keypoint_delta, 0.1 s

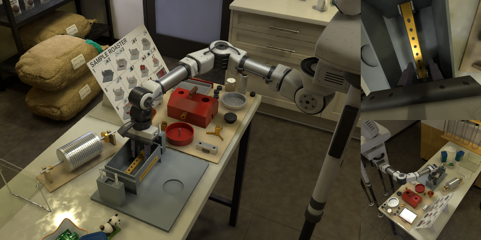R -141 892 929, -6 98 -16, -90 2 44, 37. Base. Camera 947, 0 62 79, 100 0 0

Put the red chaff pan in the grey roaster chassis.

R500488500500500500500500500
